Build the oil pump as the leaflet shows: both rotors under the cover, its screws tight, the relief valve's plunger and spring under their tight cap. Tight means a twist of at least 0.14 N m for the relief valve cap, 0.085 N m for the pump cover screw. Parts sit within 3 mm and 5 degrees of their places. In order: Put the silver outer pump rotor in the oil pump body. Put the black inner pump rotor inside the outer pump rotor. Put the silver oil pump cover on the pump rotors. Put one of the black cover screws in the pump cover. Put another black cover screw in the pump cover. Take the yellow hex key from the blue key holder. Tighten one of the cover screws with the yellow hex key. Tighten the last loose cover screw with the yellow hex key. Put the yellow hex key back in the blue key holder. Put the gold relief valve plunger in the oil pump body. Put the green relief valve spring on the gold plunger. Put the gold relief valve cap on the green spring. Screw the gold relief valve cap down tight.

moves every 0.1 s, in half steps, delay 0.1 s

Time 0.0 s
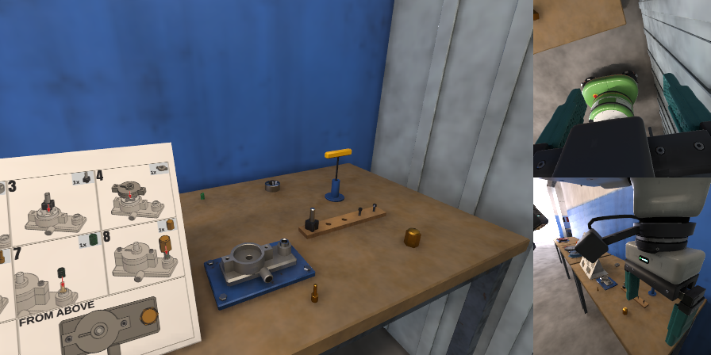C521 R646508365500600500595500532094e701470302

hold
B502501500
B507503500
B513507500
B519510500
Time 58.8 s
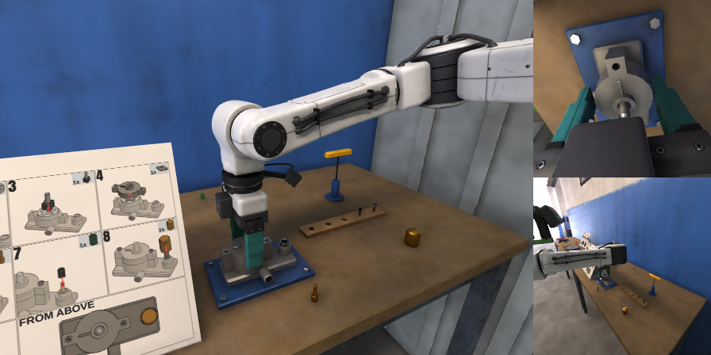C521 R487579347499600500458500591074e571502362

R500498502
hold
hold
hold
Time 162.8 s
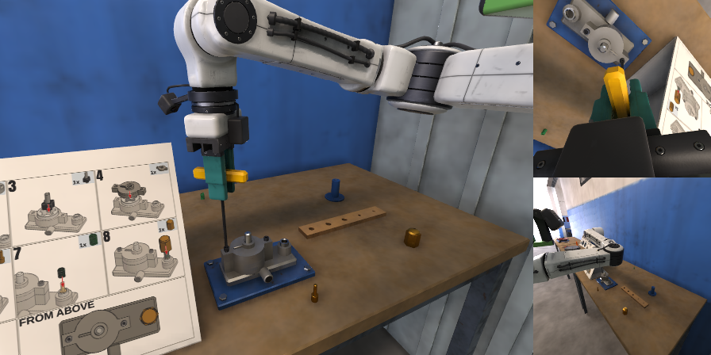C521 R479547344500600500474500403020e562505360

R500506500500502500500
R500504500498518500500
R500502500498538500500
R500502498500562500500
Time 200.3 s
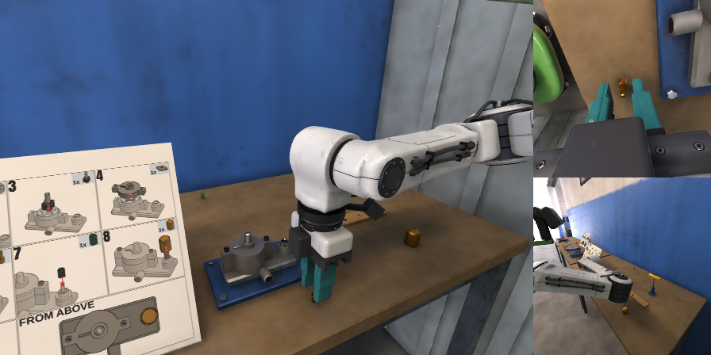C521 R517586332500600499459501591026e599527358

hold
R500500500500500500474
hold
hold
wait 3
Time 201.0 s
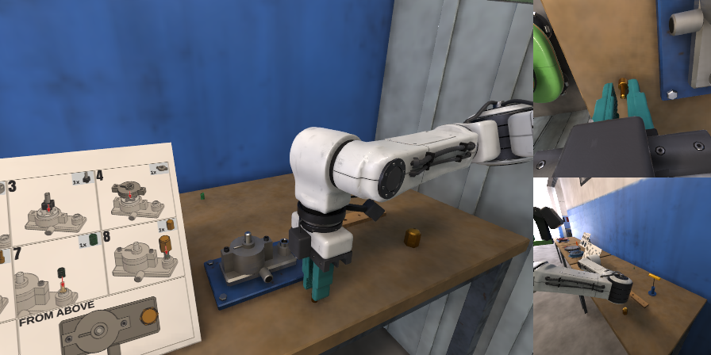C521 R517586332500600499459501591012e599527358

hold
hold
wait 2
R500488500
R500474500e497478506
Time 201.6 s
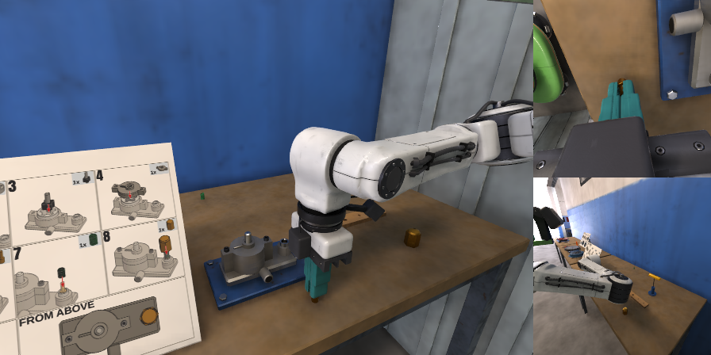C521 R517586332500600499459501591005e599527358

R498458502
R495448506
R495444512
R492446517
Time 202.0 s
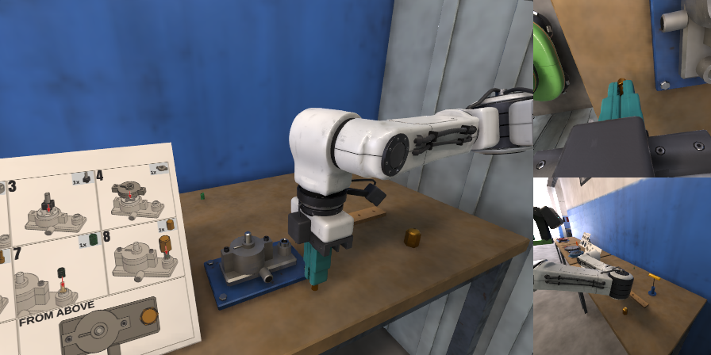C521 R517578332500600499459501591005e598522360

R487454525
R482460534
R480470542
R479480548
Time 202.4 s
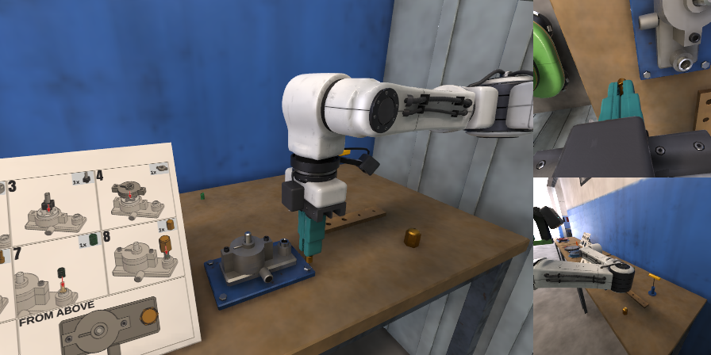C521 R514568337500600499459501591005e597515361

R477490550
R474496552e486486503
R475504550
R477512548
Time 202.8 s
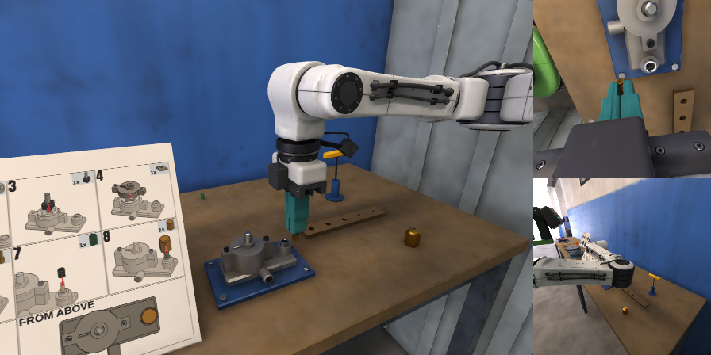C521 R509565348500600499459501591005e594512362

R484524535
R492526519
R497522508
R498516502
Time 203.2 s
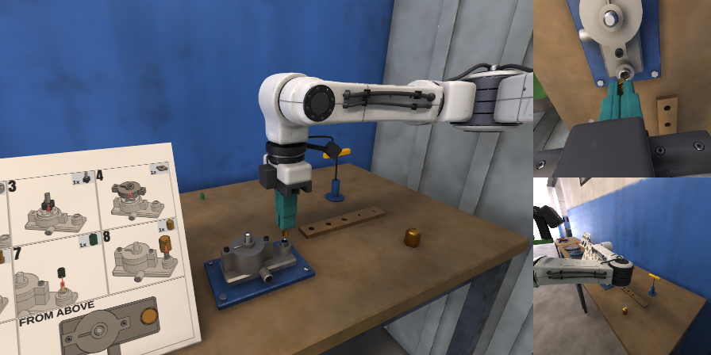C521 R506570355501600499459501591005e591514362

hold
R500502500
hold
hold
R500502500
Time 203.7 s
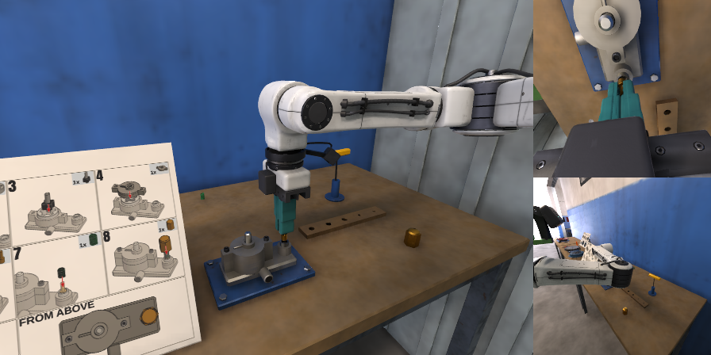C521 R505572356500600499459501591005e591515362

R502504502
R502504502
R500504502
R500502500
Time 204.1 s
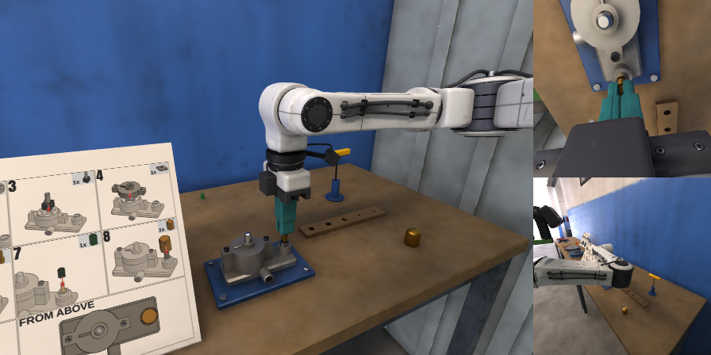C521 R506573356500600499459501591005e591516362

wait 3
R500500500
R500502500
R500504500
R500504500
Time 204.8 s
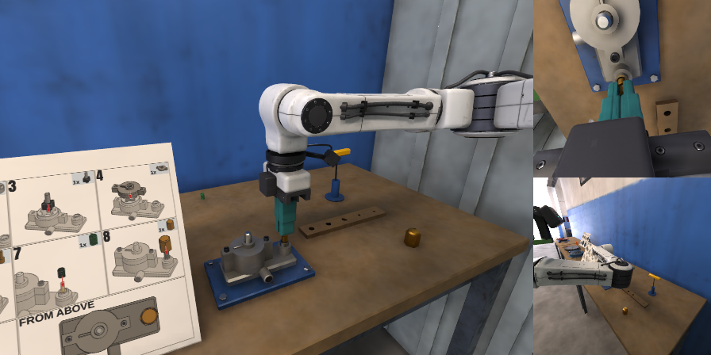C521 R506573356500600499459501591005e591516362

R498504500
R500506500
R500508500
R500506500
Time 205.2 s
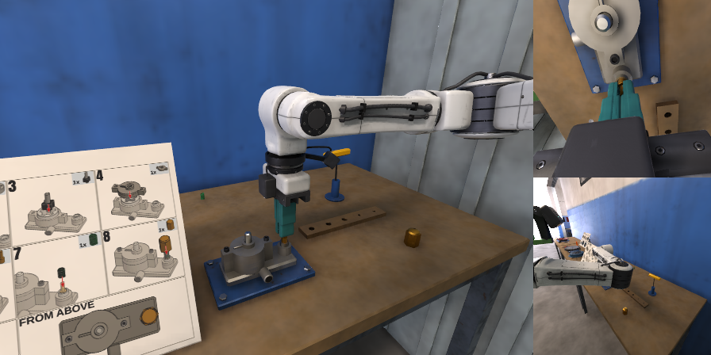C521 R505574356500600499459501591005e591517361

R500506500
R500504500
R500502500
hold
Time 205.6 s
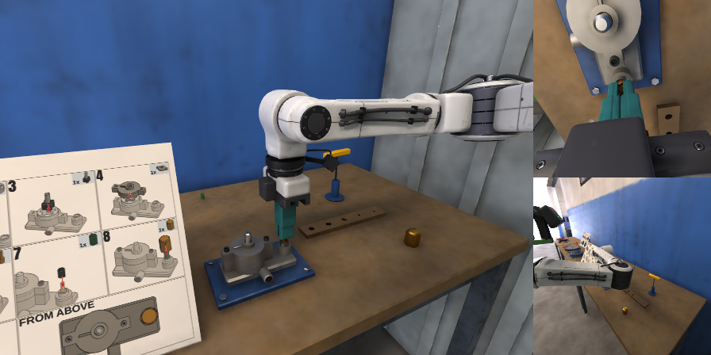C521 R505575356500600499459501591005e591517361

hold
R500502500
hold
R500504500
R500504500
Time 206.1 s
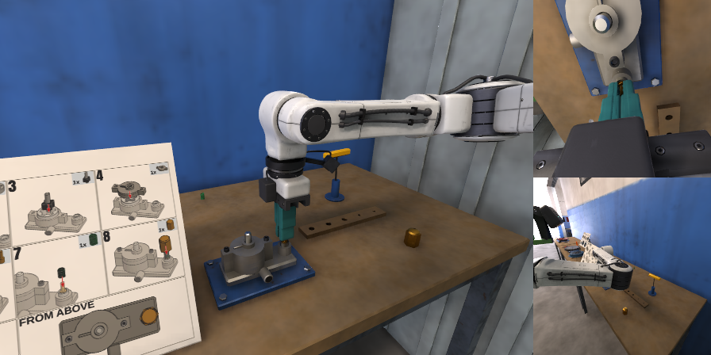C521 R505576356500600499459501591005e591518361

R500504500
R500502500
R500502500
hold
hold
R500502500500500500523
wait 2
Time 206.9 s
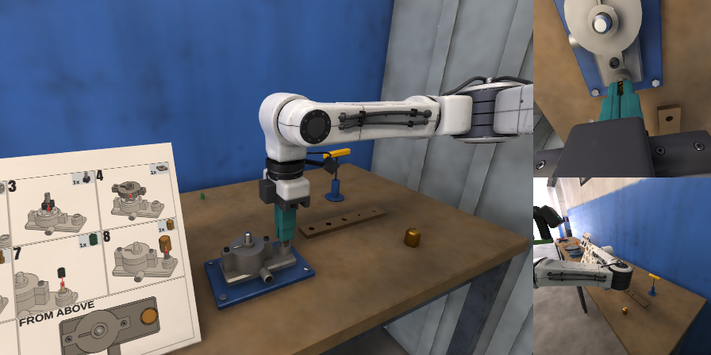C521 R505576356500600499459501591005e591518361

hold
hold
hold
hold
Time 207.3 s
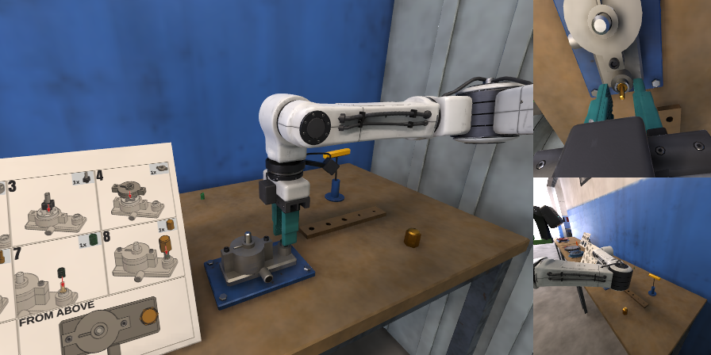C521 R505577356500600499459501591028e591518361

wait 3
R500488500
R500474502
R500460502
R500452502e497466506
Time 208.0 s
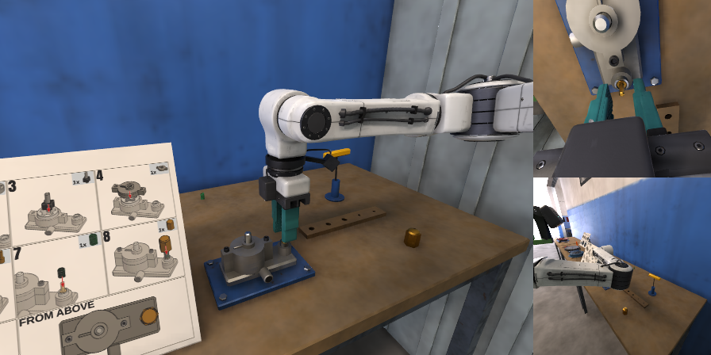C521 R505574356500600499459501591028e591517361

R498454502
R498462504
R500476502
R500484502
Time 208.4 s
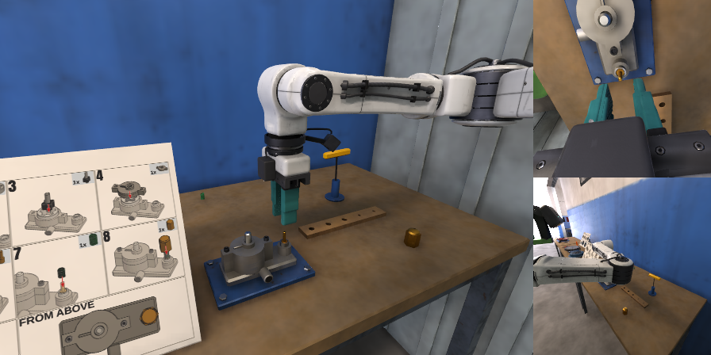C521 R505565357500600499459501591028e591511362

R500492502
hold
hold
hold
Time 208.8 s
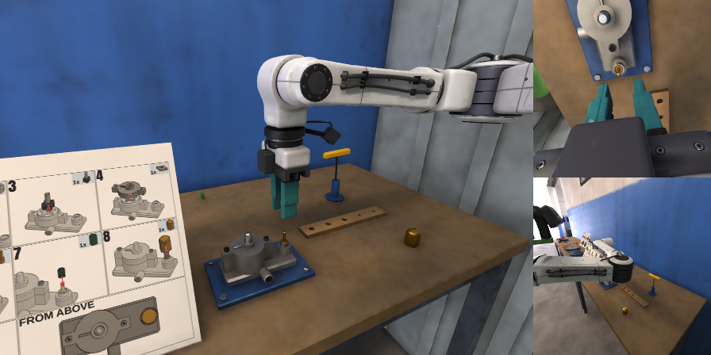C521 R505563357500600499459501591028e591510362

B501501500
B506503500
B512506500
B518510500
B523513500
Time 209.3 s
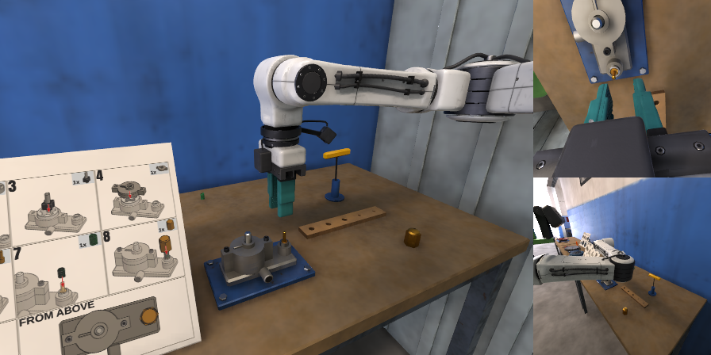C521 R503563360500600499459501591028e589510365

B527515500
B531516500
B533518500
R500500500 B535520500
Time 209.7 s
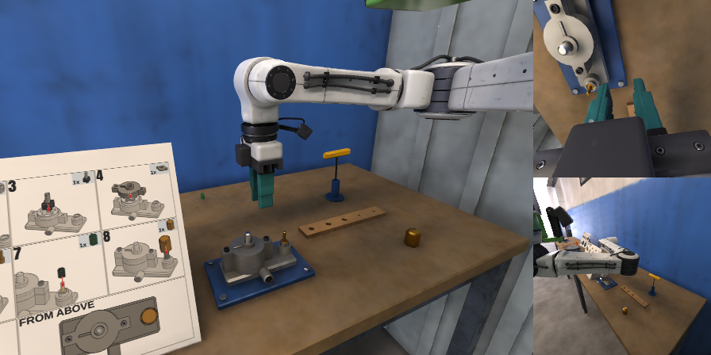C521 R493563369500600499459501591028e579510374

B535520500
B535518500
B533517500
B529516500
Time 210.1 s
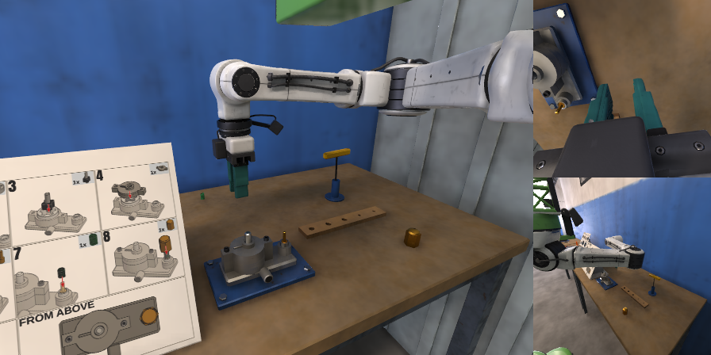C521 R480563381500600499459501591028e565510386

B525514500
B520511500
B515508500
B509505500
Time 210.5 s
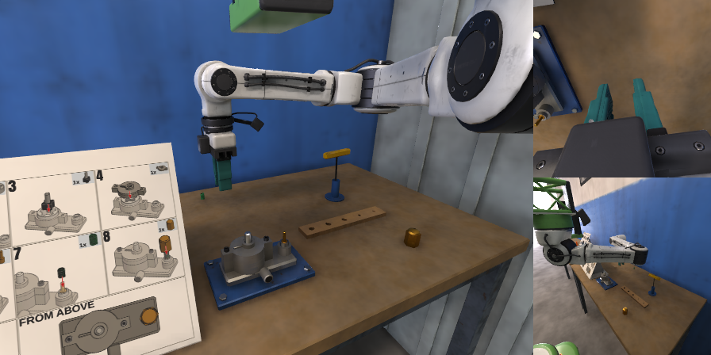C521 R470563390500600499459501591028e556510395

hold
hold
hold
hold
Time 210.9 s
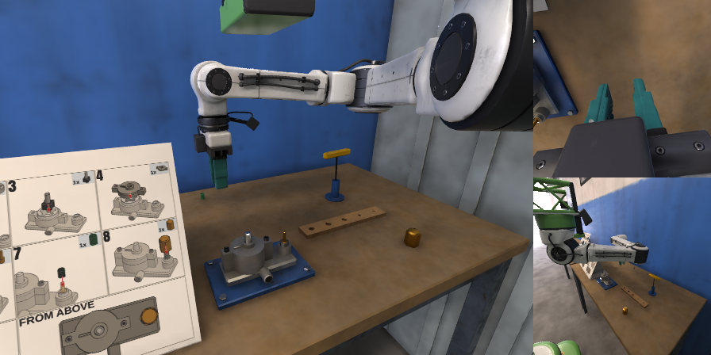C521 R468563391500600499459501591028e554510397

hold
R492500515
R480500534
R470502553
R463504566
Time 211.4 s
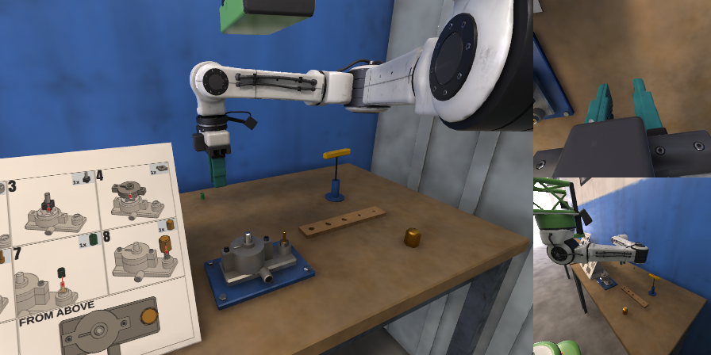C521 R466563395500600499459501591028e552510397

R458506572
R458506572e452492499
R458510572
R458514572
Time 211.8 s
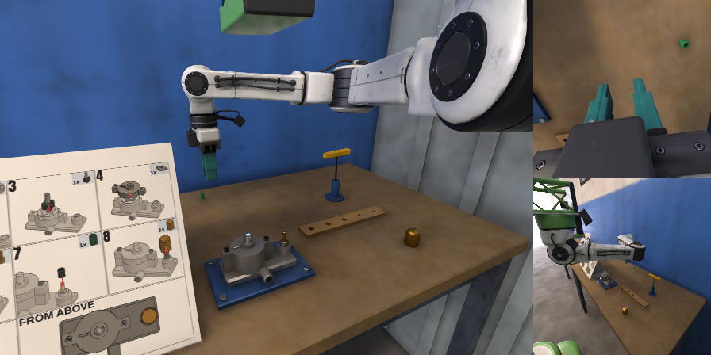C521 R458564409501600499459501591028e543509396

R460522570
R465530567e443502488
R470546557
R475560544
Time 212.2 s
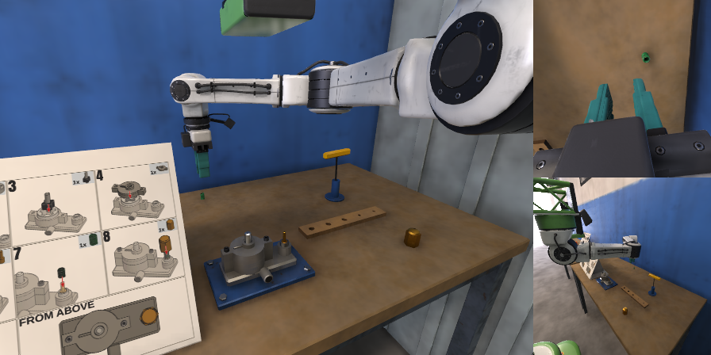C521 R450569424501600498459502591028e530510395

R485564525
R495552510
R500538502
R500526500
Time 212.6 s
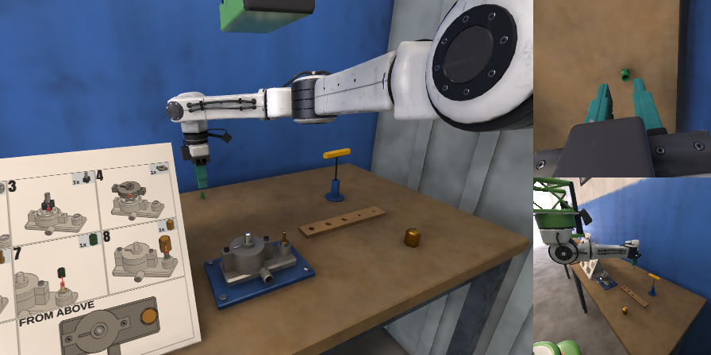C521 R447581430501600499459501591028e523515392

R500514500
hold
hold
hold
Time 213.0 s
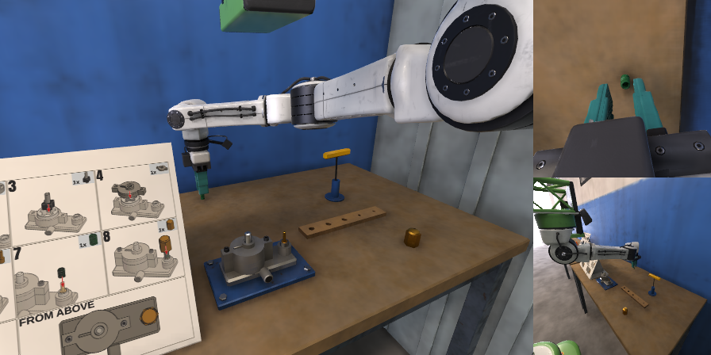C521 R447585430500600499459501591028e523517391

R498504502
R495510506
R496514504
R498512502
R498512500
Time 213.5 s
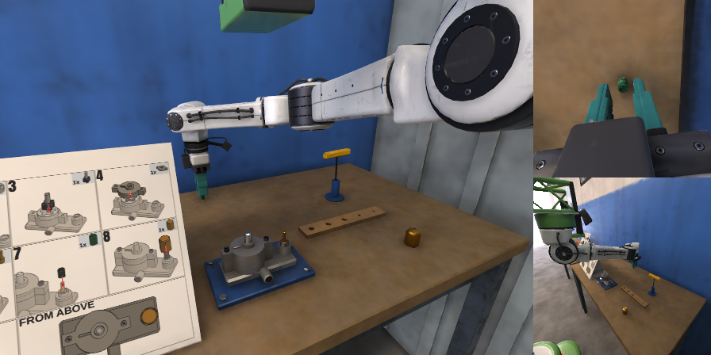C521 R446586431500600499459501591028e521518391

R498512500
R500514498
R502512500
R500506500
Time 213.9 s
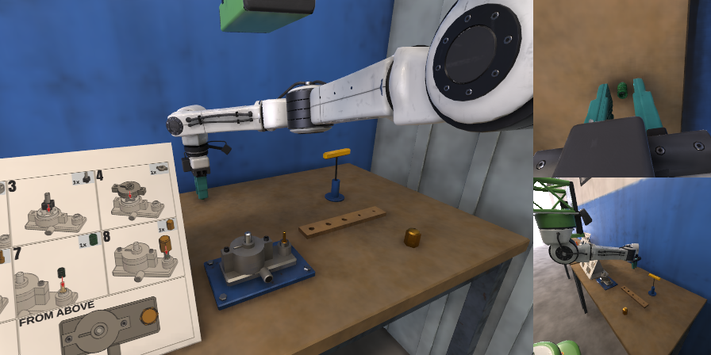C521 R446589431500600499459501591028e521520390

hold
R500500500
hold
hold
hold
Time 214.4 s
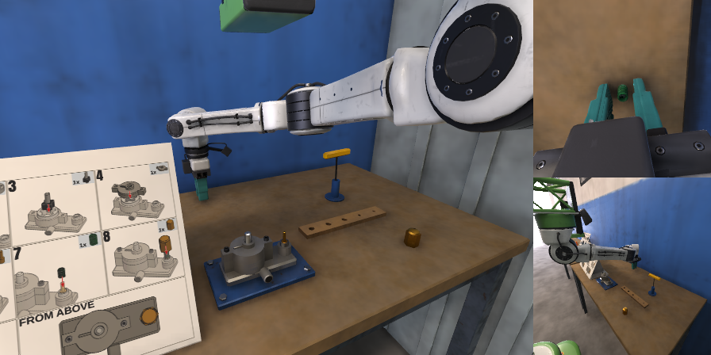C521 R446590431500600499459501591028e520520390

hold
hold
hold
R500498500500500500495
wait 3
R500500500500500500495
hold
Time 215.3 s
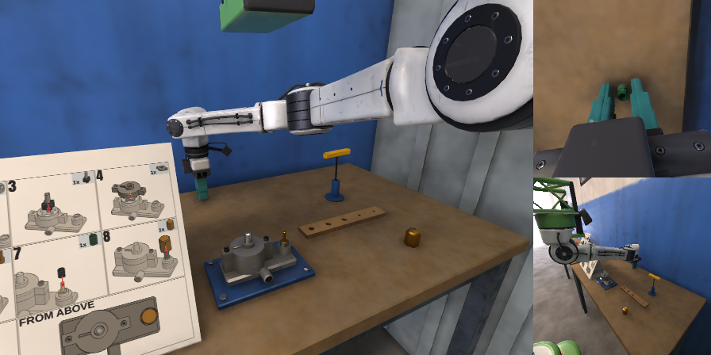C521 R446590431500600499459501591019e520520390

R500500500500500500495
hold
R500500500500500500496
hold
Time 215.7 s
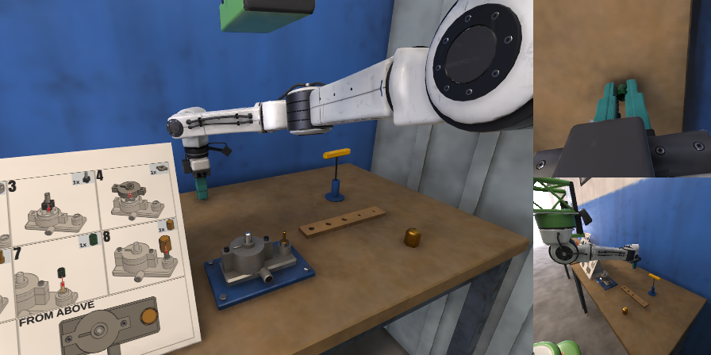C521 R446590431500600499459501591012e520520390

hold
hold
R500500500500500500497
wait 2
R500480500e503484506
R500458498
R505436492
